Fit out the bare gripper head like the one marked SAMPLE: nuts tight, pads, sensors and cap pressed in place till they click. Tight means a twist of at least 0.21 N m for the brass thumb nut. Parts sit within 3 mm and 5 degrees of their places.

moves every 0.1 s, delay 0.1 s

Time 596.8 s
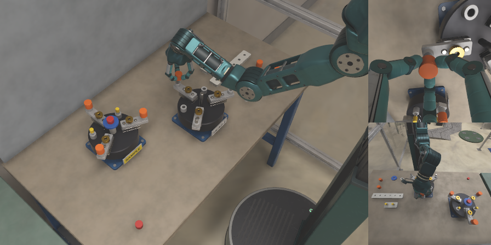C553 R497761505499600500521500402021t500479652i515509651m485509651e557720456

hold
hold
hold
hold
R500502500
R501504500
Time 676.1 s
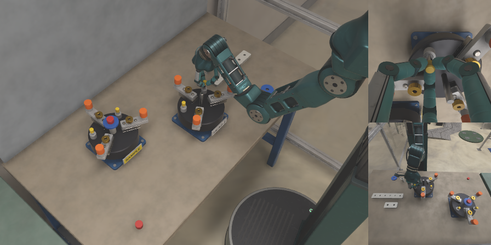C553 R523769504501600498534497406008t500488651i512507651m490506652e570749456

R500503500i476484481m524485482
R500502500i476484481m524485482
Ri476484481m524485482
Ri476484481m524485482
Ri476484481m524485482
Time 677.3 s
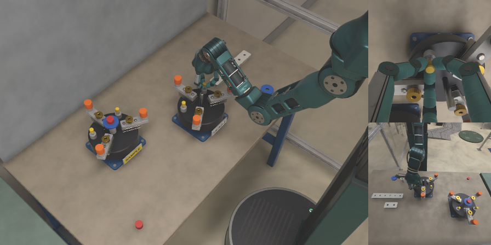C553 R523772504501600498534497406008t500488651i512507651m490506652e572750455

R500506501t500524485i472481476m528482477
R501507502t500526483i469480472m531481473
Rt500527482i467479471m532480472
Ri468479471m532480472
Ri468479471m532480472
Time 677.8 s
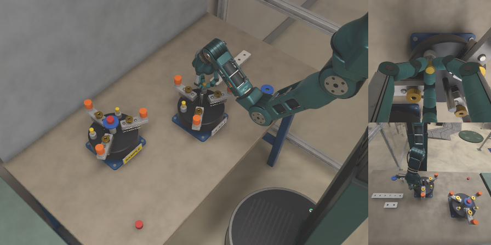C553 R523772504501600498534498406007t500488651i511507651m490506652e572750455

Ri468479471m532480472
Ri468479471m532480472
R500504501i468479471m532480472
R500502501i468479471m532480472
R500501501i468479471m532480472
R501499501i468479471m532480472
R501498501i468479471m532480472
R501497501i468479471m532480472
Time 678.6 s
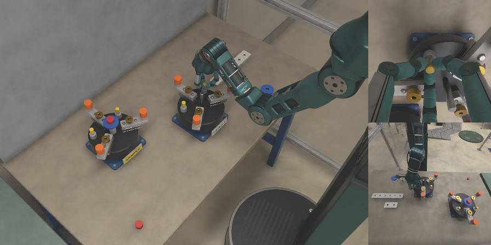C553 R523772504501600498534497406008t500488651i511506651m490506652e572750455

Ri468479471m532480472
Ri468479471m532480472
Ri468479471m532480472
Ri468479471m532480472
R501500500i468479471m532480472
Ri468479471m532480472
R501499500i468479471m532480472
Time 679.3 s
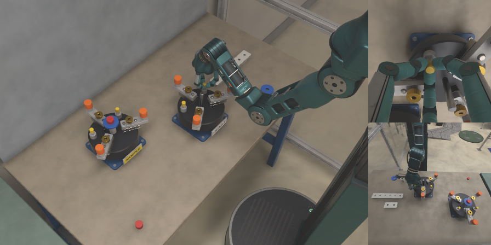C553 R523772504501600498534497406008t500488651i511506651m490506652e572751455

Ri468479471m532480471
R500500500i468479471m532480472
Ri468479471m532480472
Ri468479471m532480472
Ri468479471m532480472
Rt500526483i469480473m531481473
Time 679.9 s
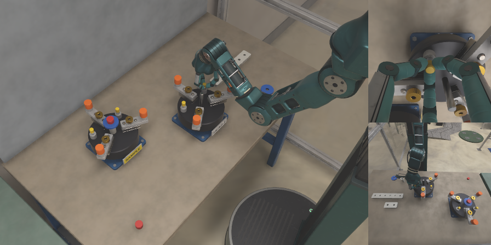C553 R523772503501600498534498406008t500488651i511507651m490506652e572751455

Rt500513493i484489489m516490489
Rt500499500i499500500m501500500
Ri501500500m499500500
Rt500499500i501501500m499501500
Rt500499499i501501499m499501499
Rt500497499i502501499m498501499
Rt500490500i508505500m490506500
Rt500486501i512507501m486508500
Rt500489501i509505501m489506500
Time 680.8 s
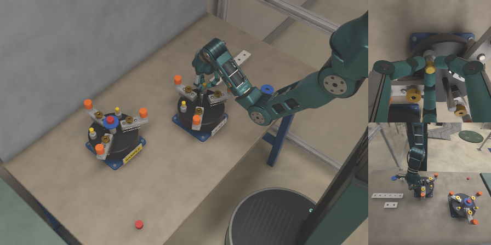C553 R523772504501600498534497406019t500482651i516509651m485508652e572751455

Ri505503501m494503501
hold
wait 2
R500499500
R500495500e500496500
R500488500e501489500
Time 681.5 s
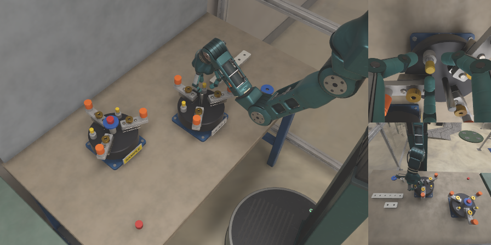C553 R523772504501600498534497406042t500471652i525514652m474515653e572750455

R500481500e500482500
R500476500e499478501
R500474500e499477501
R500475500e499477501
R500478500e500478500
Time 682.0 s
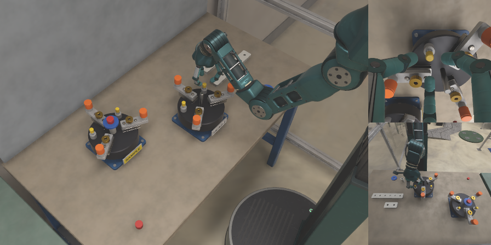C553 R523762504501600498534498406042t500471652i525514652m474515653e571741455

R500479500e500479500
R500480500e501480500
R500480500e501480500
R500480500e501479500
R500480500e501479499
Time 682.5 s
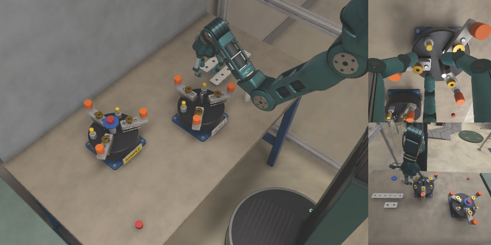C553 R523750504501600498534498406042t500471652i525514652m474515653e571730455

R500483500e502480498
R500490500e503486498
hold
hold
R500499500
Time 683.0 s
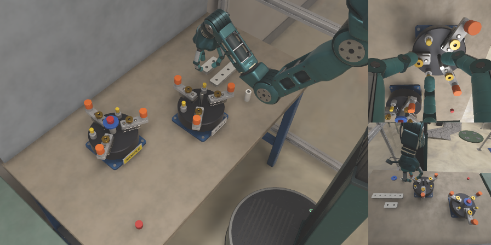C553 R523744504501600498534497406042t500471652i525514652m474515653e572722455

hold
hold
R504500501500501500500
R508501501500502500500
R512503502500504500500
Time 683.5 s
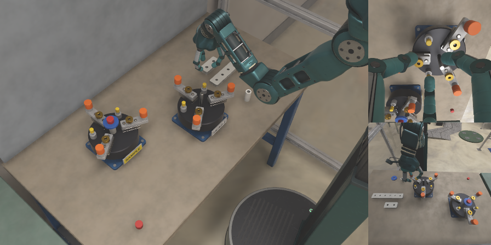C553 R523744504501600498534497406042t500471652i525514652m474515653e572722455

R516504503500505500500
R522505504500507500500
R528507505501509500500
R535509506501511500500
R539509507501512500500
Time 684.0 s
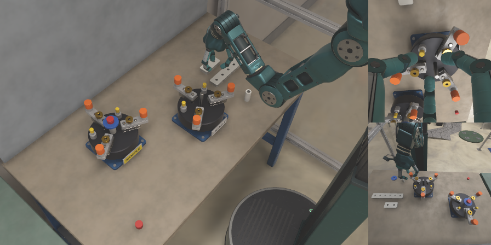C553 R533746506501600498523498403042t500471652i525514652m474515653e578725453

R541509508500513500500
R541510508500513500500
R541513508500513499500
R540516508501513499500
R535521506501512499500
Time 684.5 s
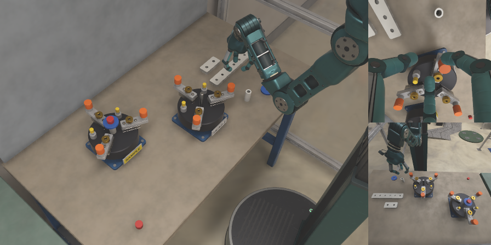C553 R554752510500600499500499400042t500471652i525514652m474515653e589730450

R530527504501511500500
R521535502501508500500
R512540501501506500500
R506537501500504500500
R504531501500503500500
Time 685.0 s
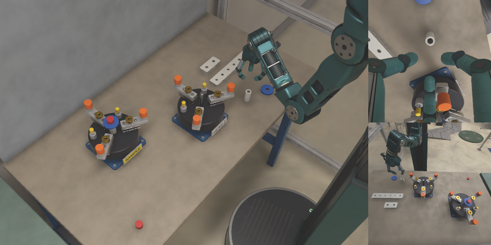C553 R568767512500600500483500401042t500471652i525514652m474515653e598733442

R503525500501502500500
R502519500
R501513500501501500500
R501509500
R501505499
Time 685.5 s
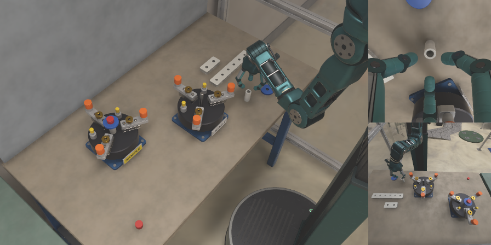C553 R569780512500600500479500402042t500471652i525514652m474515653e600733440

hold
hold
hold
R500504500
R500508500
R500512500
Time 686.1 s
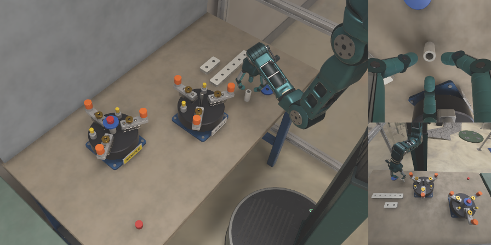C553 R570782512500600500479500402042t500471652i525514652m474515653e600734439

R499515500
R499516500
R500516500
R500513500
R500510500
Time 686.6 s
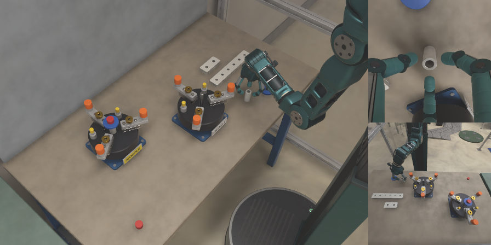C553 R569789512500600500479500402042t500471652i525514652m474515653e601734439

R500505500
R500502500
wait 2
Rt500502501i498499500m503498500
Rt500504501i496498500m505497500
Rt500504500i496497500m505497500
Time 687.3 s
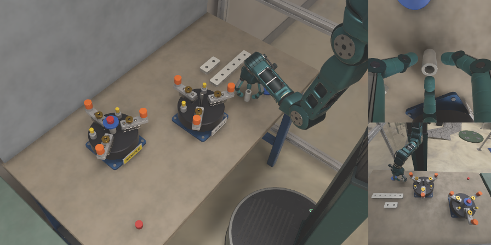C553 R569792512500600500479500402041t500471652i525514652m475514653e601734438

Rt500506500i496497500m505497500
Rt500506500i496497500m505497500
Rt500505500i496497500m505497500
Rt500506500i496497500m505497500
Rt500506500i495497500m505497500
